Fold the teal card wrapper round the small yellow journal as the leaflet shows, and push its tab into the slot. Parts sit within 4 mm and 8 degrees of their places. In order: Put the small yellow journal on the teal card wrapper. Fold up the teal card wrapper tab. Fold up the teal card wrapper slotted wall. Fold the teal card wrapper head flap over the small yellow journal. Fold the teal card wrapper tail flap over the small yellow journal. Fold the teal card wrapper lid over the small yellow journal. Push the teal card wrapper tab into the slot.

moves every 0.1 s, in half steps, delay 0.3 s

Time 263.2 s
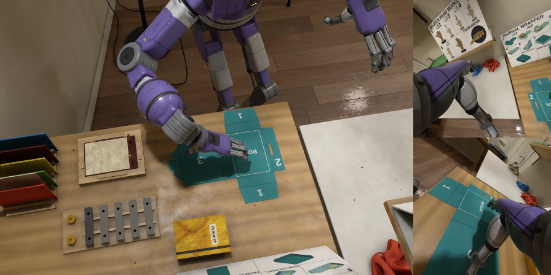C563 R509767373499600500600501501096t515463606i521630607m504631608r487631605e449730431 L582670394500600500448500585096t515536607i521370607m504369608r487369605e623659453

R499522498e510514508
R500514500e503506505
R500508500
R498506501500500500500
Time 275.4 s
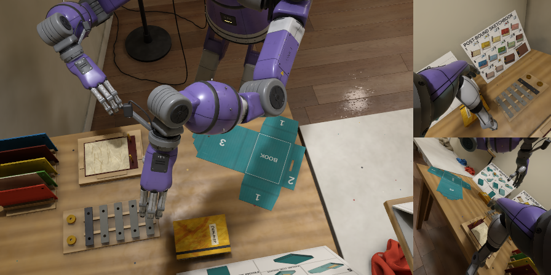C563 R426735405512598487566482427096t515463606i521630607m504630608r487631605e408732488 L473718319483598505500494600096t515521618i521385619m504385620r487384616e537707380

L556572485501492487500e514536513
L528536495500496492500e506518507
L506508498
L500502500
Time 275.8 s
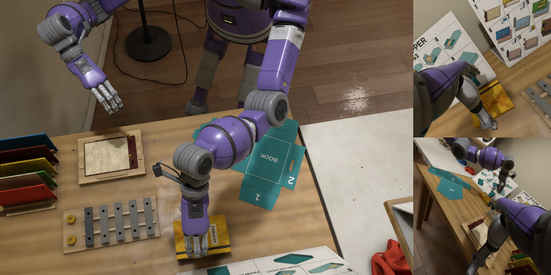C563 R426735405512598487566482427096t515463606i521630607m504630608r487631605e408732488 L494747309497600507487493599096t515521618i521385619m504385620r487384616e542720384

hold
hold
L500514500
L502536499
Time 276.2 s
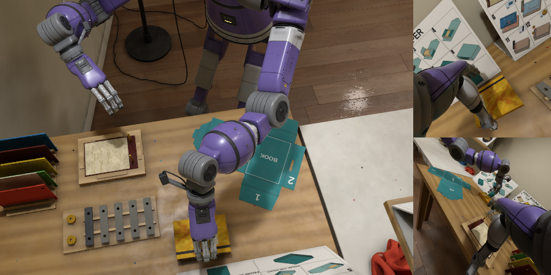C563 R426735405512598487566482427096t515463606i521630607m504630608r487631605e408732488 L496749309499600507486493599096t515521618i521385619m504385620r487384616e542720384

L504552499
L502554499501498502500
L501552502
L501548502500500500500
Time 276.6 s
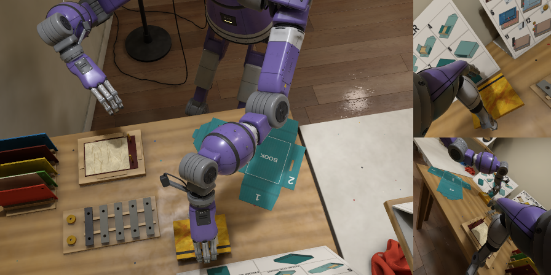C563 R426735405512598487566482427096t515463606i521630607m504630608r487631605e408732488 L496756309499600507486493599096t515521618i521385619m504385620r487384616e542723385

L500540500
L500530500
L500516500
L500508500
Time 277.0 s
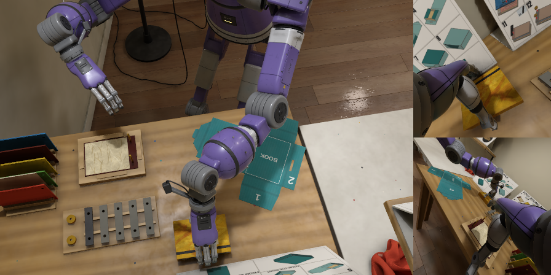C563 R426735405512598487566482427096t515463606i521630607m504630608r487631605e408732488 L496766309499600507485493599096t515521618i521385619m504385620r487384616e542726387

hold
hold
Lt500499501i500502501m500501501
Lt500494503i500506503m500506503r500504503
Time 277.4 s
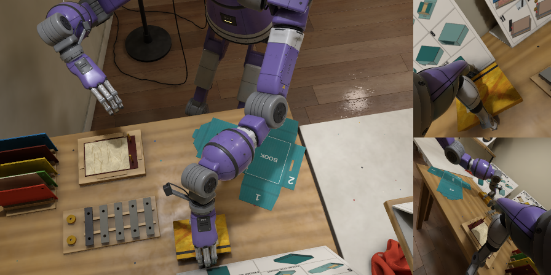C563 R426735405512598487566482427096t515463606i521630607m504630608r487631605e408732488 L496768309499600507485493599096t515521618i521385619m504385620r487384616e542727387

Li500506503
Lt500494503i500505503m500506503r500505503
Li500504502m500505502r500506503
Lt500502499i500504502m500504502r500506502
Li501500500m500504501r500505502
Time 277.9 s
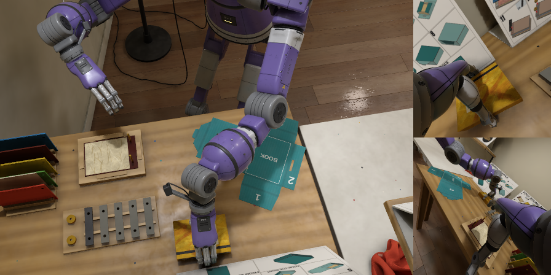C563 R426735405512598487566482427096t515463606i521630607m504630608r487631605e408732488 L496768309499600507485493599096t515516621i521391622m504390623r487388619e542727387

Li500499500m500504501r500504501
Lm500505500r500506500
Lm500505500r500505500
Lt500495502i500505502m500501500r500503500
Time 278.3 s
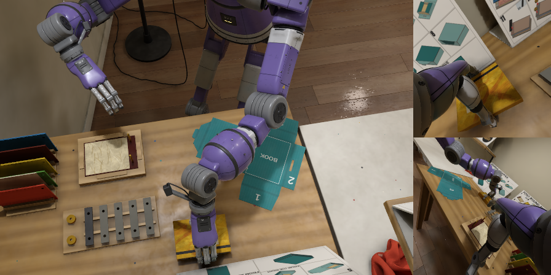C563 R426735405512598487566482427096t515463606i521630607m504630608r487631605e408732488 L496768309499600507485493599096t515518620i521391623m504395625r487395622e542726387

Lt500486504i500510503m500502501r500502501
Lt500478505i500513504m500505501r500503501
Lt500479504m500507501r500504501
L499498498
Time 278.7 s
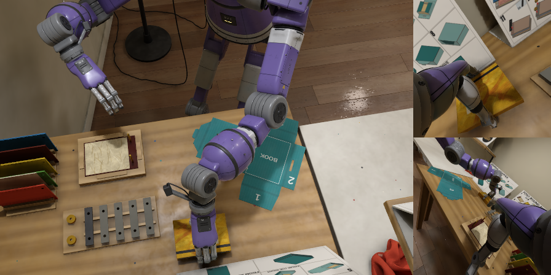C563 R426735405512598487566482427096t515463606i521630607m504630608r487631605e408732488 L496768309499600507485493599096t515515621i521393624m504397625r487398622e542727387

L501492498i499512503
L501476498t499482503
L500454500t498483503
L503442505500504500500
L509446512500510500500
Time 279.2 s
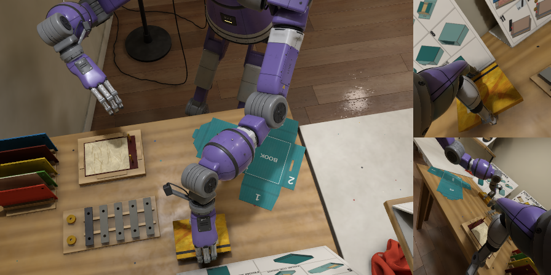C563 R426735405512598487566482427096t515463606i521630607m504630608r487631605e408732488 L496767309499600507485492599096t516514622i521393624m504397626r487397622e542726387

L517458518500518500500
L524474527500524500500
L530486533500530500500
L533494539502536499500t497483503i501510503m500508501r501505501
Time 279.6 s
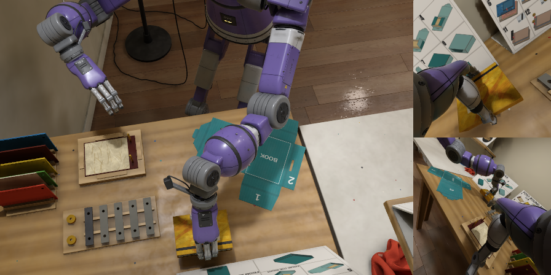C563 R426735405512598487566482427096t515463606i521630607m504630608r487631605e408732488 L498756310499600507490493599096t516514622i520394624m504397626r487397622e546726386

L533496539502538499500e567522511
L532498541502538499500
L534498541502538499500
L533498539501538502500
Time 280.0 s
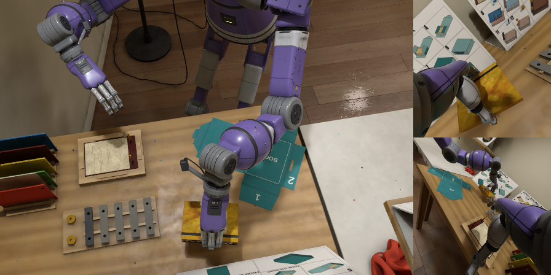C563 R426735405512598487566482427096t515463606i521630607m504630608r487631605e408732488 L504754318501600507513493599096t516514622i521394624m504397626r487397622e559732388

L536498540500538500500
L534498541502538499500
L534498541502538499500
L536498540502538501500
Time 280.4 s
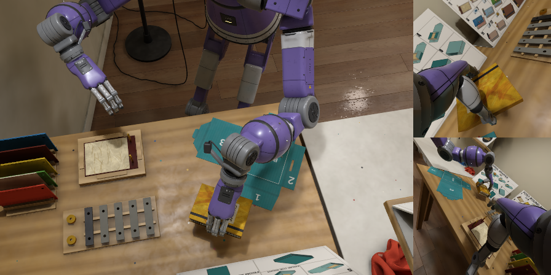C563 R426735405512598487566482427096t515463606i521630607m504630608r487631605e408732488 L511754326503600506540494591096t515514622i521394624m504397626r488397622e571735392

L536498540502538501500
L534498541502538499500
L534498541500538500500
L534496541500538500500
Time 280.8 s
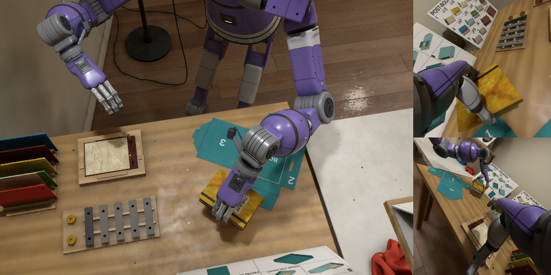C563 R426735405512598487566482427096t515463606i521630607m504630608r487631605e408732488 L518753335504600505564493577096t515514622i522394624m504397626r488397622e583736396

L534498541502538499500
L534498541502536499500
L536498540502538499500
L536500542502538499500
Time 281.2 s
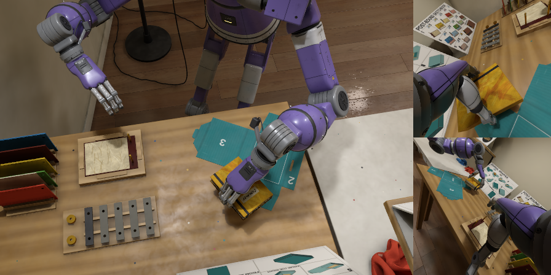C563 R426735405512598487566482427096t515463606i521630607m504630608r487631605e408732488 L525753344506600503583493556096t515514622i522394624m504397626r488397622e593735400

L536500542502538499500t498484503i499509503m501508501r500506501
L534500543500536500500
L534498541500536500500
L535496538502538499500
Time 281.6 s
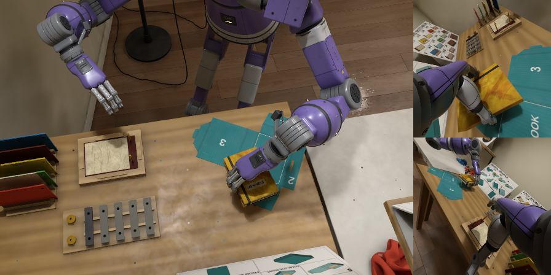C563 R426735405512598487566482427096t515463606i521630607m504630608r487631605e408732488 L533753353507600502595493530096t515514622i522394624m504397626r488397622e602733405

L535496538502538499500
L536498542502538499500
L536500542502536499500
L535502538500536500500
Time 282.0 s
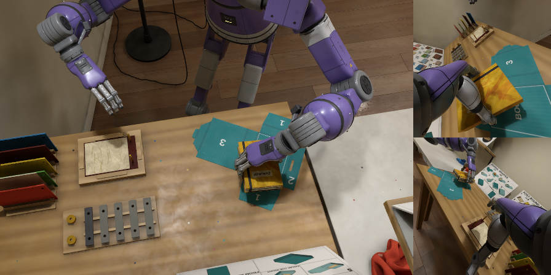C563 R426735405512598487566482427096t515463606i521630607m504630608r487631605e408732488 L540753361507600500600493503096t515514622i521393624m504397626r487398622e609730409

L530512535500532500500
L527526530502528499500
L518536520502518499500
L508544508
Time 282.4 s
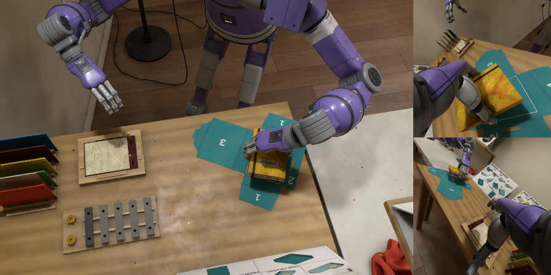C563 R426735405512598487566482427096t515463606i521630607m504630608r487631605e408732488 L548754371506600498596493473096t515514622i521393624m504397626r487398622e614727413

L502536501499502498500
L500518500
L498504501
hold
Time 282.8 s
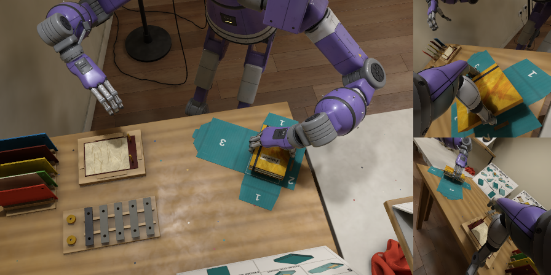C563 R426735405512598487566482427096t515463606i521630607m504630608r487631605e408732488 L551762373506600498594493466096t515514622i521393624m504397626r487398622e615729416

Lt498485503i499512503r500506501
hold
hold
L496502501i500508502r501506501
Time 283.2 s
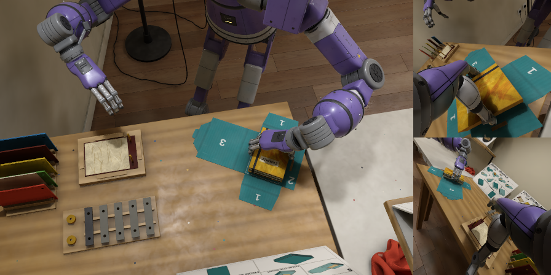C563 R426735405512598487566482427096t515463606i521630607m504630608r487631605e408732488 L551763373507600498593493465096t515514622i521393624m504397626r487398622e615729416

L490512503
L490516503
L494512502
L500508500
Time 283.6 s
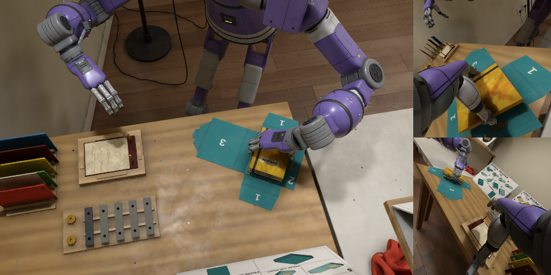C563 R426735405512598487566482427096t515463606i521630607m504630608r487631605e408732488 L550764374507600498593493465096t515514621i521395624m504397626r488398622e615730417

L502508499
L501506502
L501504502
hold
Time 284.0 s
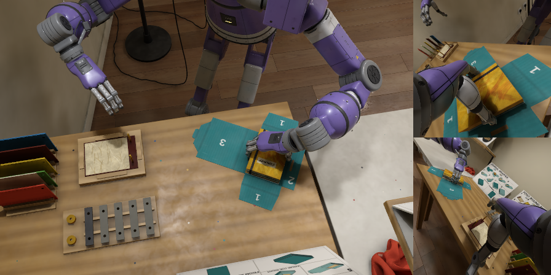C563 R426735405512598487566482427096t515463606i521630607m504630608r487631605e408732488 L549767374507600498593493465096t515514621i521395624m504397626r488398622e614731417

hold
Lt499489502i499505501m500505500r500505501
L500502500t500497501i500501501m500502500r500501500
L500498500t500501500i500499500m500499500r500499500
L498492501t500502499i500499499m500499500r500499500
L499472502t500501499i500499499m500498500r500498500
L501452502t500502498i500498498m500497499r500497500
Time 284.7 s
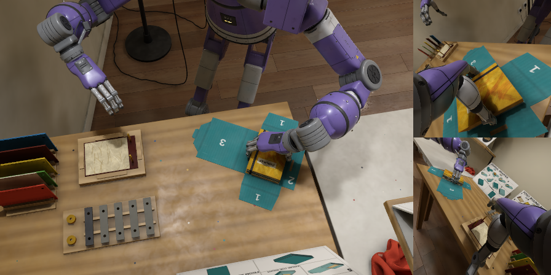C563 R426735405512598487566482427096t515463606i521630607m504630608r487631605e408732488 L549767374507600498593493465096t515516621i521392623m504397626r488397622e614731417

L500444500t500505497i500493496m500491495r500491497
L500448500t500510495i500489493m500486492r500485492
L501468502t500508496i500490494m500487492
Lt500505497i500493496
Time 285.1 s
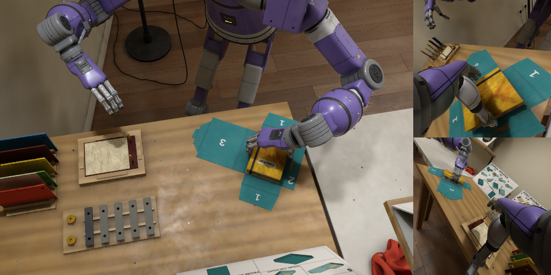C563 R426735405512598487566482427096t515463606i521630607m504630608r487631605e408732488 L549759374507600497593492465096t515519619i521391621m504393624r488393621e615728415

L500500500t499501498r500496497
Lt500500499
hold
Lm500499500 B497503500
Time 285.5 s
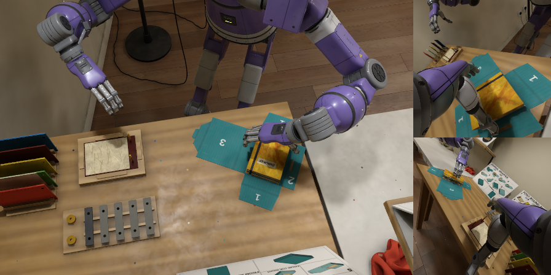C563 R426735405512598487566482427096t515463606i521630607m504630608r487631605e408732488 L549755374507600497593492465096t515526615i521380615m504380617r488380613e615726414

B493509500
L502500501501500502500 B489516499
B485522499
B480527499
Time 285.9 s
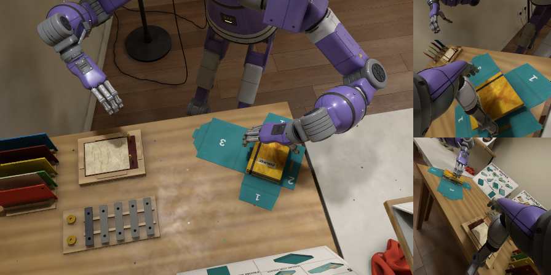C563 R428736405513598487566482427096t515463606i521630607m504630608r487631605e410732489 L550755375507600498593492465096t515526614i521380615m504379617r487379612e617726414

B477530499
B475533498
B474536498
B474536499
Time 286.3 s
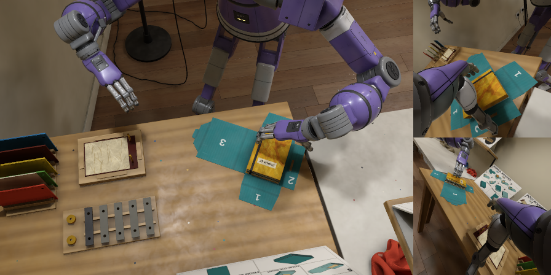C563 R441735409512598487566482427096t515463606i521630607m504630608r487631605e423732492 L563755378506600498593493465096t515527614i521380615m504379617r487379612e630726417

B474535499
B476533499
B479529498
B482525499
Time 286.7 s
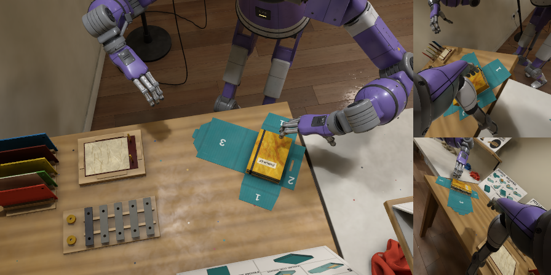C563 R459735414512598487565482426096t515463606i521630607m504630608r487631605e441732497 L581755382506600498593493464096t515527614i521380615m504379617r487379612e648726421

B486520499
B490514500
B494507499
hold
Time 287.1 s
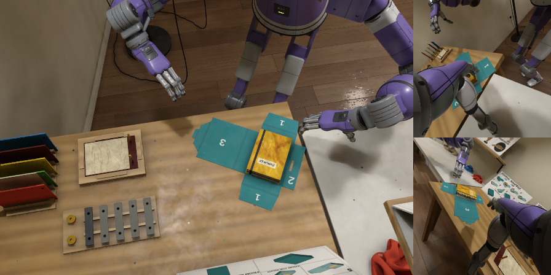C563 R472735417512598486565482426096t515463606i521630607m504630608r487631605e454732500 L594755385506600498593493464096t515527614i521380615m504379617r488379612e661726424

hold
hold
hold
hold
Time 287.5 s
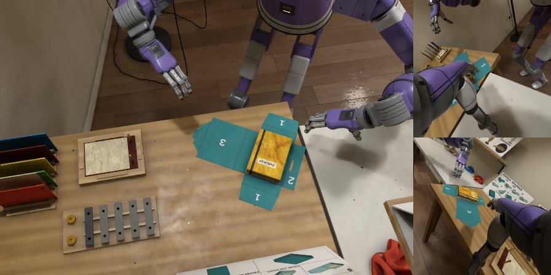C563 R474735418512598486565482426096t515463606i521630607m504630608r487631605e457732501 L596755386506600498593493464096t515527614i521380615m504379617r487379612e663726424

hold
hold
R508508485500496500500t500505506i500494505m500494505r500493505 L489500489502496506500t500496503i500506504m500507504r500505504
R517520471500490500500t500511510i500489510m500489510r500488510 L476500473504492514500t500489507i500511507m500512507r500511507
R527530453500484500500t500512509i500488510m500488510r500487510 L466498457506488521500t500489507i500512508m500513508r500512508
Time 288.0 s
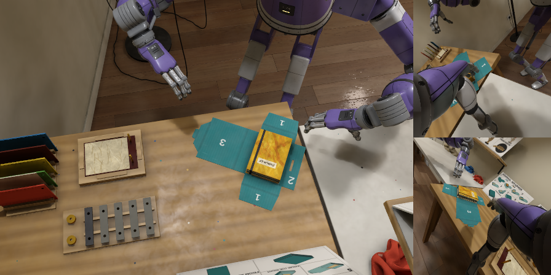C563 R474735418512598486565482426096t515463606i521630607m504630608r487631605e457732501 L596755386506600498593493464096t515527614i521380615m504379617r487379612e663726424

R538538440500482500500t500510507i500487509m500488509r500488509 L457496447505484528500t500491505i500512506m500512505r500512506
R543542435501480502500t500507504i500486509m500487508r500487508 L453496446506482529500i500513504m500512502r500512503
R544544439501480502500i500486507m500487506r500488506 L455498448506482529500t500493503i500512502m500512501r500512501
R543546443501480502500t500503502i500487505m500487504r500487504 L455500448506482529500t500489502i500509500m500512500r500512500
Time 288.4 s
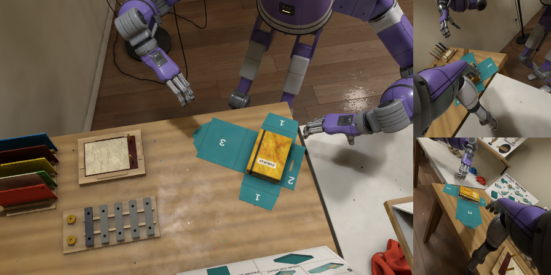C563 R479741409513598488572482433096t515475616i521617618m504618619r487617615e459734492 L589754378492600501596508472096t515516621i521392623m504393625r488391621e657731421

R538550448501482502500t500504502i500489502m500488501r500488501 L456506450506482529500t500489502i500510500m500512500r500512500
R525562462502488506500t500507504i500492501m500489501r500489500 L461522456506484529500t500492501i500512500m500512500r500512500
R513568478505494509500t500509504i500490500m500488500r500488500 L473538468505488526500t500491500i500513500m500512500r500512500
R506562492505496509500t500512504i500488500m500488500r500488500 L485550483503494520500t500489500i500512500m500512500r500512500
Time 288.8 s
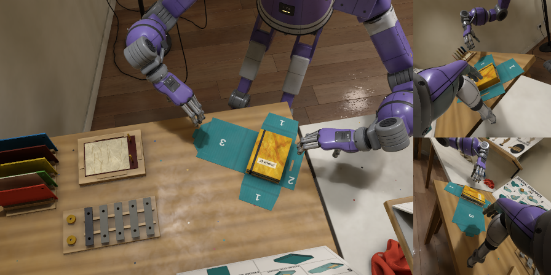C563 R489751397514599491581484444096t515481620i521600625m504602625r487601622e465736478 L578754367470595504594530486082t515505624i521407625m504408625r488407622e649737419

R501544498504498507500t501513502i500488500m500488500r500488500 L495546495500498515500t500489500i500512500m500512500r500512500
R500526500i500488500m500488500r500488500 L500530500t500489500i500512500m500512500r500512500
R501510502t500510500i500488500m500488500r500488500 L501514502t500489500i500512500m500512500r500512500
Rt500512500i500488500m500488500r500488500 L501504502500500500500t500489500i500512500m500512500r500512500
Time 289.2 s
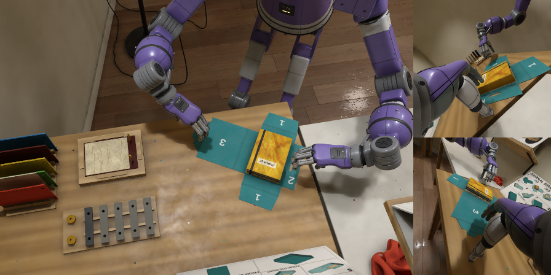C563 R490764394508600495584491447077t515494625i521586625m504587625r488586621e468739476 L574763362456589505589545491055t515493625i521423625m504423625r488422622e643742421

Rt500512500i500488500m500488500r500488500 Lt500489500i500507500m500505500r500505500
Rt500511500i500488500m500488500r500488500 Lt500489500i500505500m500505500r500505500
Rt500511500i500495500m500495500r500495500 Lt500488500i500503500m500503500r500504500
Rt500512500i500494500m500495500r500495500 Lt500498500m500502500
